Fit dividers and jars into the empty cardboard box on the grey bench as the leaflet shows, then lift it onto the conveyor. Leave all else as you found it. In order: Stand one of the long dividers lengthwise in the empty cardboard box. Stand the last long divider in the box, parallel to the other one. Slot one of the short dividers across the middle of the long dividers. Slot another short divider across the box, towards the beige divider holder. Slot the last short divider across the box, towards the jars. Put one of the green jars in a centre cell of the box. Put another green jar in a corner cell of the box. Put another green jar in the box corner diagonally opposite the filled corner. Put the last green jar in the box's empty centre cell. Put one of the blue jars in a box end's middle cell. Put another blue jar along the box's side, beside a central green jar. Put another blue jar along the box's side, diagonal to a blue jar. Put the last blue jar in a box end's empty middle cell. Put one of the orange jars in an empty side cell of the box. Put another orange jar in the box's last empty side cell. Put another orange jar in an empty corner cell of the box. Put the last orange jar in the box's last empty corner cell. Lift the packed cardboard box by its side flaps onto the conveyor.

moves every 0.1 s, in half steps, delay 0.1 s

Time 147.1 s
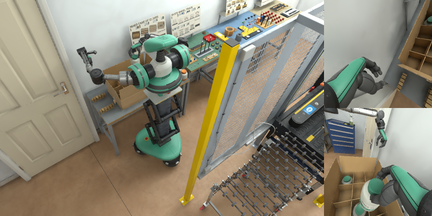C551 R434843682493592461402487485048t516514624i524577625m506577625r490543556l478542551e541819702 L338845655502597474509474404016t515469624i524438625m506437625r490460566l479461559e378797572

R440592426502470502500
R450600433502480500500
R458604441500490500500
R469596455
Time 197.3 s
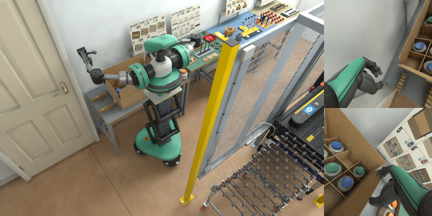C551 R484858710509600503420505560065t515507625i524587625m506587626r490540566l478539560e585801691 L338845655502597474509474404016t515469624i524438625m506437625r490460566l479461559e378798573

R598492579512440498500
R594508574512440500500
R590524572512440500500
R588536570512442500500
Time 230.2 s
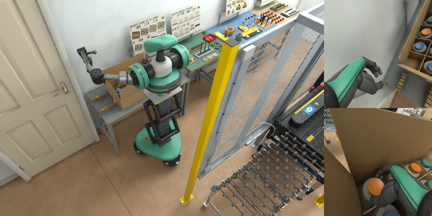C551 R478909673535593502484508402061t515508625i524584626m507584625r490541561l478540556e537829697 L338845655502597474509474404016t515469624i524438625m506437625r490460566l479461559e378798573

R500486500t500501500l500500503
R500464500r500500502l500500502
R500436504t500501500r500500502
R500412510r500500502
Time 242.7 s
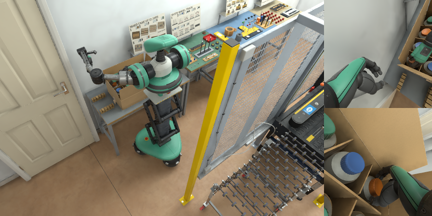C551 R381908665469592522420487442060t515509625i524584626m506584625r490540563l479539557e492836668 L339844656502597474509474404016t515469624i524438625m506437625r490460566l479461559e378797573

R504426496502500498500l500500502 L575482546500494498500t500506500i500494500m500494500
R508404494502500494500r500501501 L600500565502488496500i500494500
R520388489506506486500r500501501 L614516575502476494500
R532380483511516478500t500502500i500498500m500497500e505428552 L618522575504466492500e503502530
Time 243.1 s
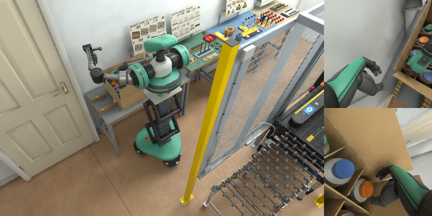C551 R382892664471593524419490442060t515510625i524584626m506584625r490540565l478539559e496828679 L355842666505597475514475404027t515475624i524432625m506432625r490460566l479461559e378797576

R543380477513540468500t500508500i500492500m500492500e487418532 L618524573506460490500e505500534
R551386475511566460500t500512500i500489500m500488500e468420505 L616520573508456488500e507504542
R561400470505584462500t500511500i500488500m500488500e460432487 L618516573510456488500e511504552
R571418466501592466500t500509500i500494500m500495500 L618514573510458490500
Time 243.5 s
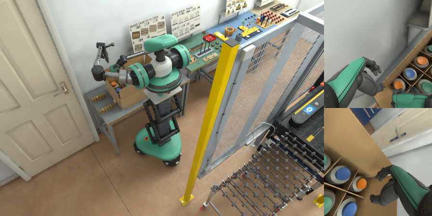C551 R393869660503593536405513472042t515518625i524575626m506575625r490540566l478539559e491813682 L380847683519597483539477411029t515475624i524431625m506431625r490460566l479461559e380798585

R581430466495596474500t500503500i500495500m500496500e474460483 L616516573508468492500
R595442466490596482500t500499500i500498500m500499500e490456500 L608528567506476494500
R607452465492592490500t500505499i500495499m500495499r500500499e504448514 L581538550
R617464459494588496500t500502500i500499500m500499500r500500501e517444524 L549540531
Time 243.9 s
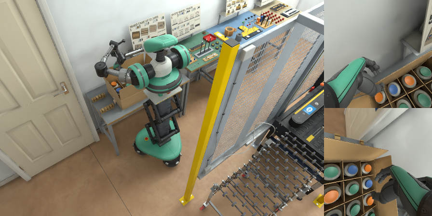C551 R412855652535592517411528535032t515523625i524569626m506570625r490540566l478539559e490804683 L403851697526596493556479420029t515475624i524431625m506431625r490460566l479461559e385800599

R621474453498578502500e521436525 L520526513
R623484451502564504500i500502500r500500501e523422521
R621498451506544504500e520424515
R613510455506526504500e516452506
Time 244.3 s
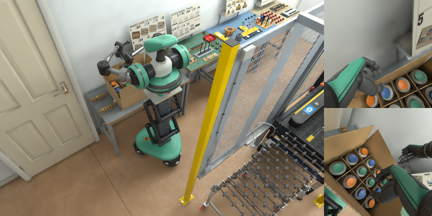C551 R437851643535594498438525574029t515525625i524568625m506569625r490540566l478539559e495789688 L407856700526596493556479420029t515475624i524431625m506431625r490460566l479461559e386801601

R587524464504512502500
R557530475502504500500
R526522487
hold
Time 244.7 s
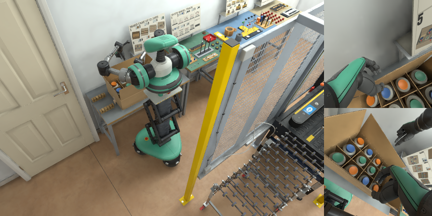C551 R453856636532595499443520580029t515525625i524569625m506569625r490540566l478539559e496789688 L407856700526596493556479420029t515475624i524431625m506431625r490460566l479461559e386802601

hold
hold
hold
hold
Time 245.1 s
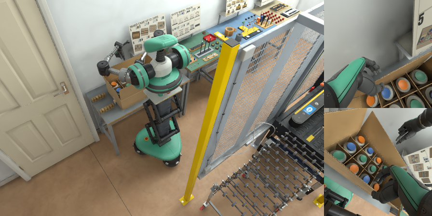C551 R453856636532595498443521580029t515525625i524569625m506569625r490540566l478539559e496789688 L407856700526596493556479420029t515475624i524431625m506431625r490460566l479461559e386801601

R502520500 L500520502
R502540498t500504500i500498500m500497500 L500540504
R502552496t500510500i500492500m500491500 L500556504
R502556498t500506500i500489500m500489500 L500558502t500498500i500502500m500502500
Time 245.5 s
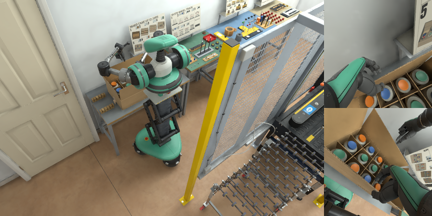C551 R453864636533595498443521580018t515531625i524564625m506563626r490540566l478539559e495792688 L407865701526596493556479420029t515475624i524431625m506431625r490460566l479461559e386805601

R502554500502500500500t500505500i500495500m500494500 L500556498t500493500i500508500m500507500
R500548500t500504500i500495500m500496500 L502550496t500489500i500511500m500511500
R500540500t500509497i499497499m500496498r500500499e492512494 L504542496t500496500i500502500m500501500e502510500
R500534500t500502500i500498500m500499500 L504534496t501484495i499507497m500507497r500499498l500500498
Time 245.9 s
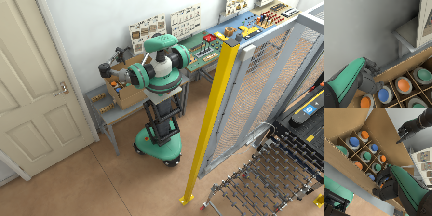C551 R453874636533594499443521580004t515538624i523558625m506556625r490540566l478539559e493797686 L407875700526596493556479420013t515467624i524439625m506438625r490460566l478461559e387809602

R500520502t500507498i500497499m500497499 L502520498t500499500i500503500m500503500r500500501l501500500
R500508500t501512496i499494498m500494498r500500497l501500498 L500508498t500500501i500503501m500503501r500500501
Rt500498500i500500501m500501500r500500501l501500500 Lt500507502m500501502l500500501
Rt500503499i500499500m500499499r500500501 Lt501489497i499504498m500505498r500500498l500500499
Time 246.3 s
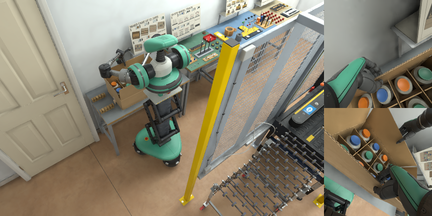C551 R453876636533594499443520580001t515539623i523556625m506555624r490540564l479539558e493797686 L407876700526596493556479420009t515466624i524442626m506442625r490460566l479461559e387810602

Rt502518493i499492497m499492496r500500499l500500499 Lt503475490i498511495m499512494r500500497l500500497
Rt504533483i497484492m499484491r500500497l500500497 Lt505463482i497517492m499516491
Rt505536480i496483492m499483491 Lt505465480m499515491r500500497l501500497
Rm500484491r500500497l501500498 L500498502500498500500t505465480i497513494m498515492
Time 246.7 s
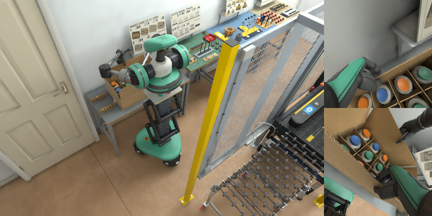C551 R453876636533595499443520580000t515541623i520554624m502553623r490540563l479539556e493798686 L408877700526596493556479420000t516461623i524448623m506447623r490459564l479461556e387810602

Rr500500497l501501498 Lt505464480r500500497l501499498
Rl501501498 Lr500500497l500500498
Rr500500497l500500498 Ll500500498
Rl500500498
Lt505464479r500500497l500499498
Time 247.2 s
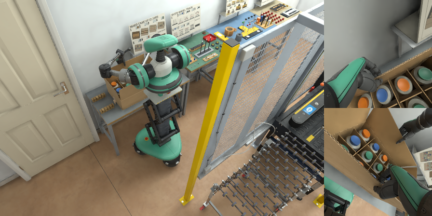C551 R453876636532595500443520580000t516541623i518554624m506554624r490540559l479540553e493797686 L407877700526596493556479420000t515461623i522448623m507447623r490458562l479461553e387810602

Rt504535479r500501498l500501498
hold
Lr500500497l500499499
Rt503535479m498483490r500501499l500501499
L502496498
Lr500499498l500499499
Rt503534480i502484493r499501499
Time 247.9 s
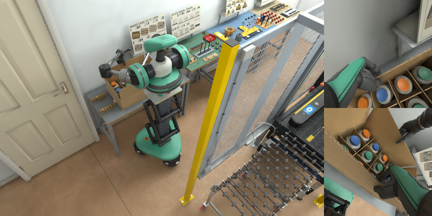C551 R453876636532595500443520580000t515541623i518554624m506554624r490542557l478542551e493797686 L408876700526596493556479420000t515461623i522448623m507447623r490456560l478459551e387810602

hold
hold
R500490498t502535479i495489495r500501499 L500488500
R500484496i494491496 L500480500
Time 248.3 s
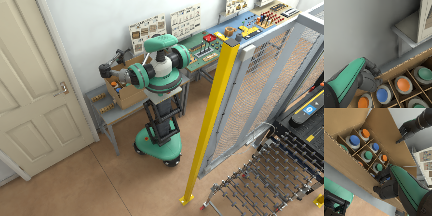C551 R453876636533595499443520580000t517540623i527554624m507553624r490542556l478542551e493797686 L408876700526596493557479420000t515460623i522448623m507446624r490455559l478458551e387810602

R500484496i494489495 L500480500
Rt501534480i495486493
hold
hold
